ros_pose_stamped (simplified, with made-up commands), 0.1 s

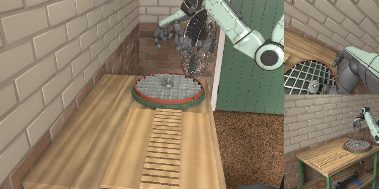R 493 -312 205, 0 0 -100, 82 -58 0, 41, tips 19 15 142, 20 98 143, 8 53 90, -13 48 80. Base. Camera 776 733 514, -14 -88 -44, -99 16 -1
pose: {position: {x: 0.4926, y: -0.3115, z: 0.2048}, orientation: {x: 0.888, y: 0.461, z: 0.000, w: 0.001}}
gripper: {position: 0.0410}
thumb: {thumb_x: 0.0190, thumb_y: 0.0150, thumb_z: 0.1423}
index: {index_x: 0.0195, index_y: 0.0977, index_z: 0.1431}
middle: {middle_x: 0.0079, middle_y: 0.0525, middle_z: 0.0897}
ring: {ring_x: -0.0133, ring_y: 0.0482, ring_z: 0.0795}
base: {forward: 0.0000, left: 0.0000, turn_left: 0.000}

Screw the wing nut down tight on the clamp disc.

pose: {position: {x: 0.4946, y: -0.3122, z: 0.2109}, orientation: {x: 0.883, y: 0.470, z: 0.000, w: 0.001}}
gripper: {position: 0.0451}
thumb: {thumb_x: 0.0200, thumb_y: 0.0119, thumb_z: 0.1464}
index: {index_x: 0.0195, index_y: 0.1021, index_z: 0.1486}
middle: {middle_x: 0.0079, middle_y: 0.0525, middle_z: 0.0899}
ring: {ring_x: -0.0134, ring_y: 0.0485, ring_z: 0.0793}
